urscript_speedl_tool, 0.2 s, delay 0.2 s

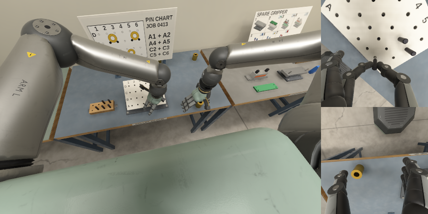R 208 567 329, 0 100 0, -98 0 -20, 126, tips 0 -75 145, 23 74 147, 0 74 147, -23 74 147. L -36 580 372, -11 94 33, 55 -22 80, 6, tips 0 13 144, 23 -77 145, 0 -10 146, -23 -89 140. Base. Camera 1511, 0 87 49, 100 0 0

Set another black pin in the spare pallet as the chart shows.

speedl(in_tool([0.000, 0.000, 0.000, 0.00, 0.00, 0.00]), a=5) # right
rq_move(0) # right
set_thumb([0.000, 0.000, 0.000]) # right
set_index([0.000, 0.000, 0.000]) # right
set_middle([0.000, 0.000, 0.000]) # right
set_ring([0.000, 0.000, 0.000]) # right
speedl(in_tool([0.001, 0.004, 0.010, 0.00, 0.00, 0.00]), a=5) # left
rq_move(255) # left
set_thumb([0.000, 0.000, 0.000]) # left
set_index([0.000, 0.000, 0.000]) # left
set_middle([0.000, 0.000, 0.000]) # left
set_ring([0.000, 0.000, 0.000]) # left
set_base([0.000, 0.000, 0.00])
